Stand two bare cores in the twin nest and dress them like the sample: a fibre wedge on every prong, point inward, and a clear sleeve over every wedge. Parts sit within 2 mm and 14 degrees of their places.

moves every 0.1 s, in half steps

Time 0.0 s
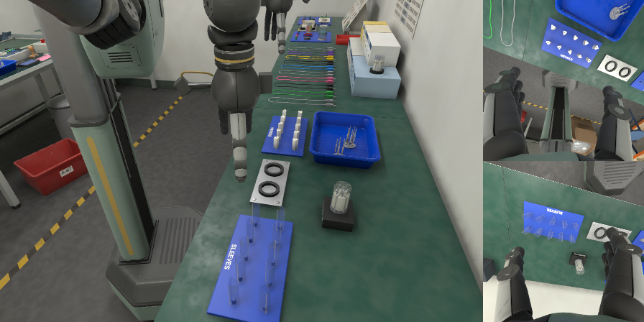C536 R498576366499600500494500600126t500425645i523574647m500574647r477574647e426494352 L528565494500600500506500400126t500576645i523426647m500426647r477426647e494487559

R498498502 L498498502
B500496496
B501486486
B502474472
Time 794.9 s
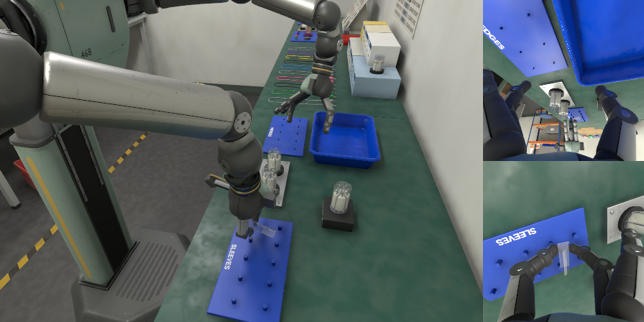C536 R504631370507597525542474587014t500483645i523591638m500515647r477595635e438527322 L550618461478593470580500440105t500562645i523398629m500439647r477398629e499528513

R496488510514510513500
R498486510514510513500
R498488510514510511500
R496488510514512511500
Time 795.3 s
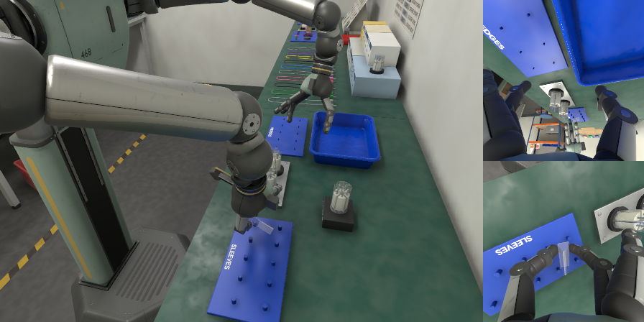C536 R504628373500594535551470580014t500483645i523591638m500515647r477595635e438528323 L550618461478593470580500440105t500562645i523398629m500439647r477398629e499528513

R496488506516512511500
R496490506516512511500
R496490506514510513500
R498488506514510513500
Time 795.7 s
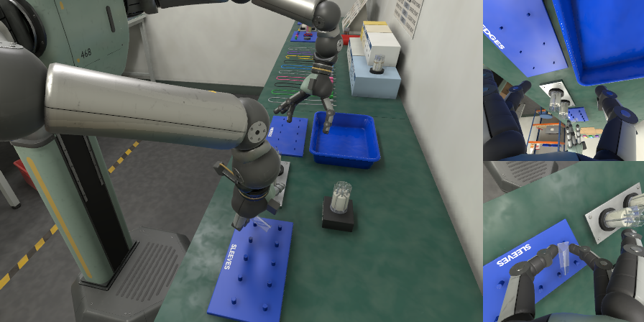C536 R503626374495589546561466572014t500483645i523591638m500515647r477595635e438530322 L550618461478593470580500440105t500562645i523398629m500439647r477398629e499528513

R500488508516512511500
R498492506514512511500e508506506
R498494504514510511500
R502492504514510511500
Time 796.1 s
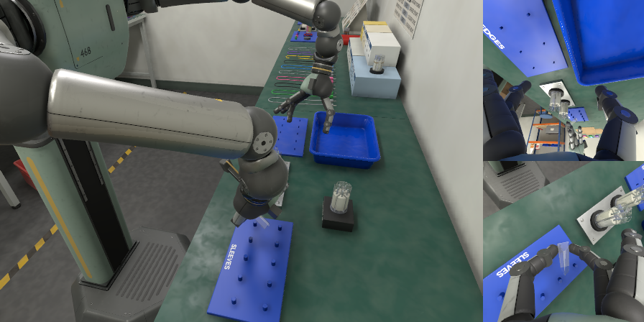C536 R503625375492583555569465563014t500483645i523591638m500515647r477595635e439531323 L550617461478593470580500440105t500562645i523398629m500439647r477398629e499528513

R500492504514510511500
R500492504516512513500
R500492504516512513500
R500492504514510511500
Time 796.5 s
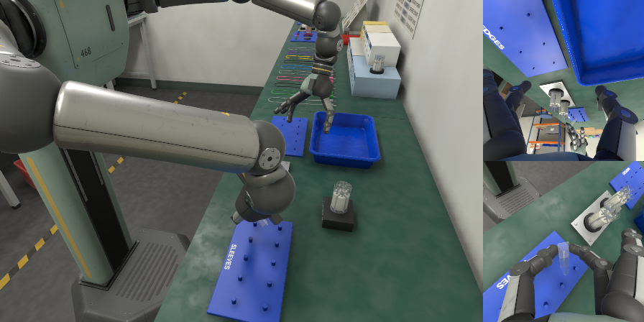C536 R504623376489574566578465552014t500483645i523591638m500515647r477595635e440534324 L550618461478593470580500440105t500562645i523398629m500439647r477398629e499528513

R498494504514510511500
R498494502514512511500
R498496502514512511500
R498496502516510511500
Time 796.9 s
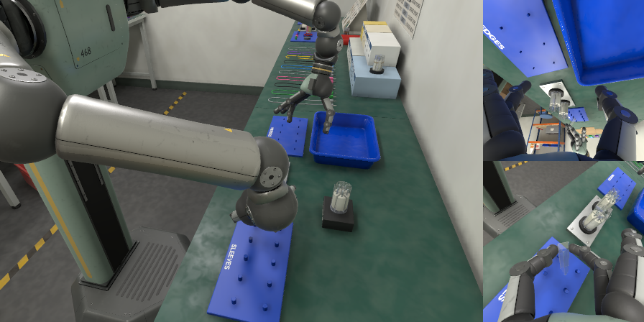C536 R504622376489565575585467541014t500483645i523591638m500515647r477595635e440538324 L550618461478593470580500440105t500562645i523398629m500439647r477398629e499528513

R498496504516510511500
R498496504514512513500
R498494504514512513500
R500496504514510511500
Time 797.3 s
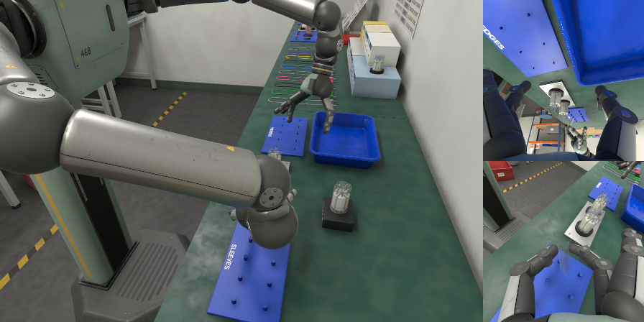C536 R504621377490555583591472530014t500483645i523591638m500515647r477595635e440542324 L550618461478593470580500440105t500562645i523398629m500439647r477398629e499528513

R500496504514510511500
R500498502514512511500
R500498500516512511500
R498500500516510511500
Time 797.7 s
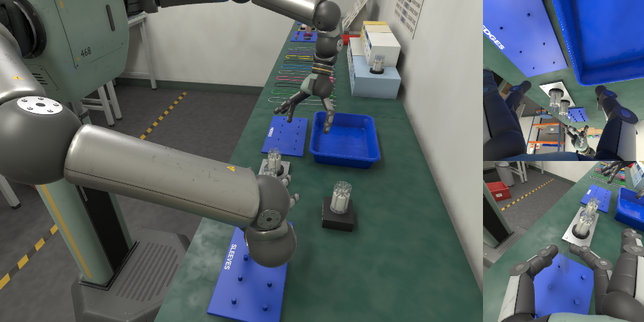C536 R505621377492544589595478520014t500483645i523591638m500515647r477595635e440547325 L550618461478593470580500440105t500562645i523398629m500439647r477398629e499528513

R498498502514510511500
R498500502514512513500e498524502
R498502502514512513500
R496504502516512511500
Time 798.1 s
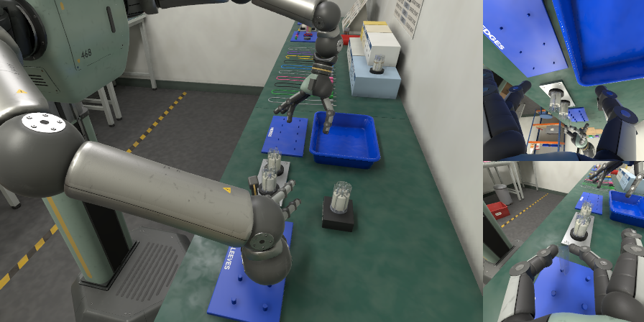C536 R505621377496534594599486509014t500483645i523591638m500515647r477595635e439552325 L550618461478593470580500440105t500562645i523398629m500439647r477398629e499528513

R498502502516512511500
R496504500514512511500
R498502500514510511500
R498502500514510511500
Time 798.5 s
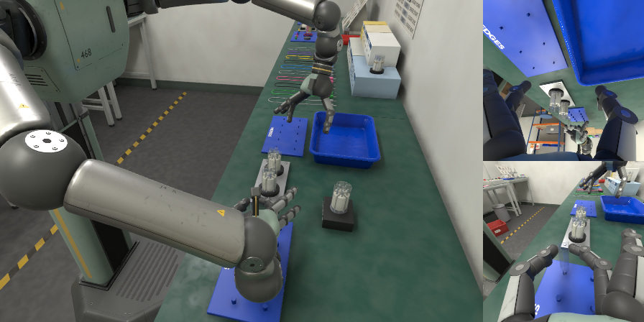C536 R505623377501523597600494500014t500483645i523591638m500515647r477595635e437557326 L550618461478593470580500440105t500562645i523398629m500439647r477398629e499528513

R498502502512508510500
R496502500508506508500
R498500502504504504500
hold
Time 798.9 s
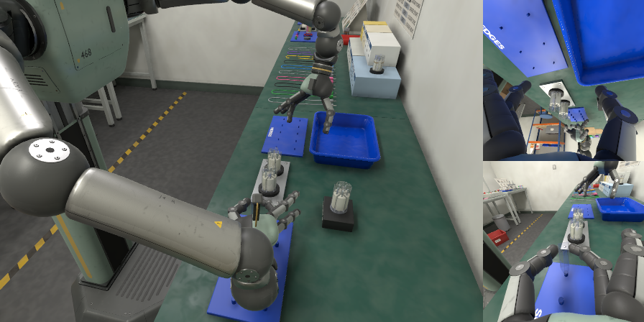C536 R505623377504517598600499496014t500483645i523591638m500515647r477595635e436561327 L550618461478593470580500440105t500562645i523398629m500439647r477398629e499528513

hold
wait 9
R496500502
R496504502500498498500
R496506502
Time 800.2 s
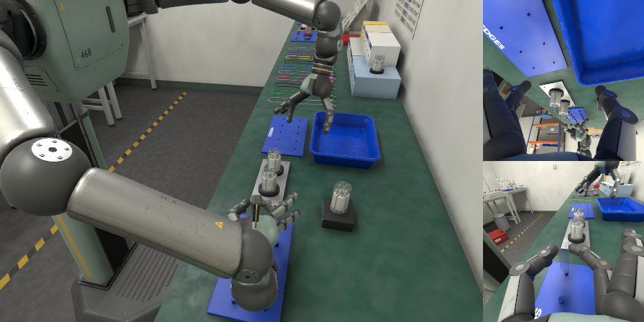C536 R505624377503517598600498497014t500483645i523591638m500515647r477595635e437561327 L550618461478593470580500440105t500562645i523398629m500439647r477398629e499528513

R498504502
R498506502
R496506504
R496506504
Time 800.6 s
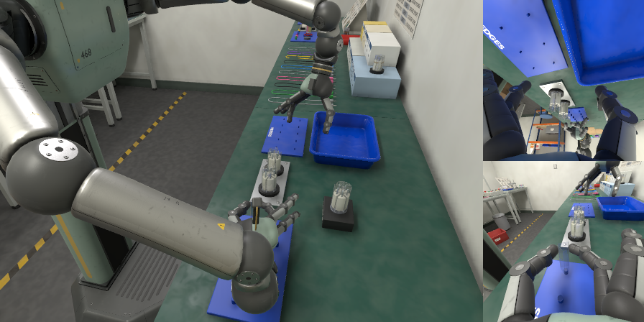C536 R505625377503517598600498497014t500483645i523591638m500515647r477595635e438561328 L550618461478593470580500440105t500562645i523398629m500439647r477398629e499528513

R498506504
R498506502
R498506500
hold
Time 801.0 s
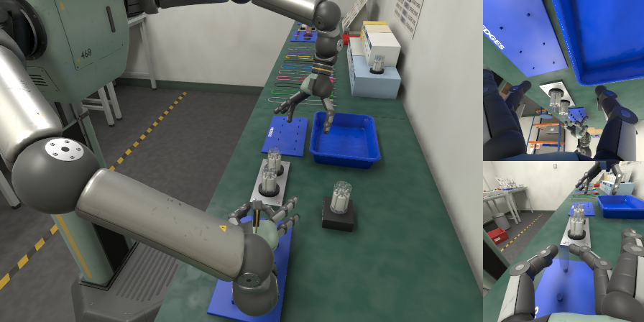C536 R505627377503517598600498497014t500483645i523591638m500515647r477595635e438562329 L550618461478593470580500440105t500562645i523398629m500439647r477398629e499528513

hold
hold
R496498502
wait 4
R498500504
R498502504
R496502502
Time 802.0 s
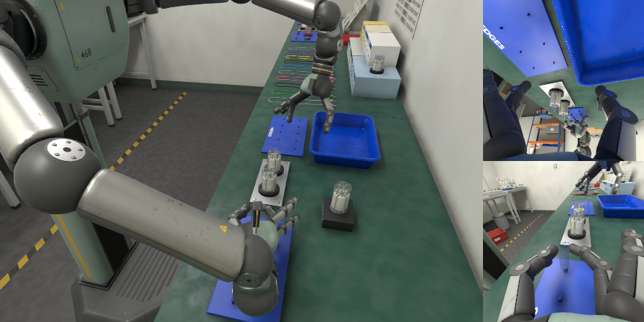C536 R505628377503517598600498497014t500483645i523591638m500515647r477595635e439563330 L550618461478593470580500440105t500562645i523398629m500439647r477398629e499528513

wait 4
R498498502
hold
hold
Rt500502500m500496499
